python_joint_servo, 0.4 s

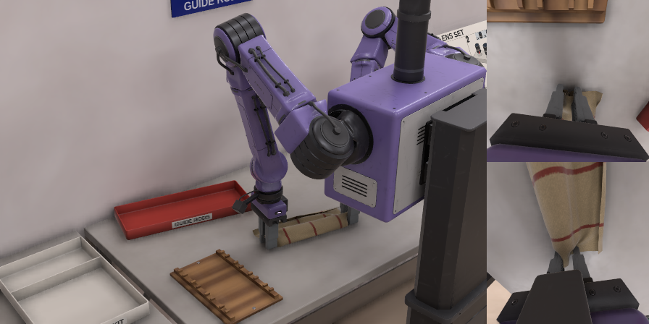R joints 104 20 42 136 -99 -59 63, 246 -92 815, 0 0 -100, 95 -31 0, 21. L joints 127 -3 20 130 -96 -16 11, 319 137 816, 1 0 -100, 95 -30 1, 20. Torso joints 782. Base. Camera -719 1210 1815, 64 -61 -46, -70 -71 -2
right.servo_j([1.815, 0.343, 0.728, 2.372, -1.720, -1.035, 1.098])
right.gripper.move(0.021)
left.servo_j([2.222, -0.055, 0.346, 2.271, -1.670, -0.280, 0.193])
left.gripper.move(0.020)
torso.move(0.782)
base.move(0.000, 0.000, 0.000)

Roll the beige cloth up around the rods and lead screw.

right.servo_j([1.816, 0.343, 0.728, 2.373, -1.719, -1.036, 1.099])
left.servo_j([2.222, -0.055, 0.345, 2.271, -1.669, -0.280, 0.193])
